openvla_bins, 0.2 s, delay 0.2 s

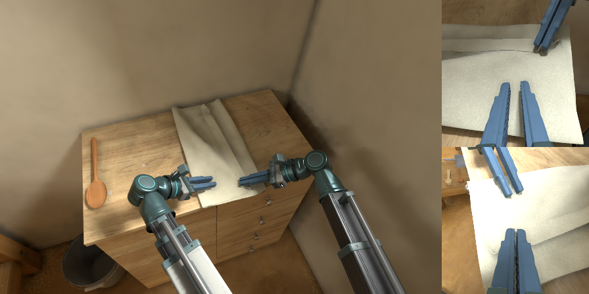R 74 112 833, -84 26 47, 9 -79 61, 2. L -33 113 833, 71 0 70, 51 68 -52, 14. Camera 1624, 1 -61 -79

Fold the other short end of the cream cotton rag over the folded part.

133 127 128 128 128 128 96 128 128 128 128 128 128 44
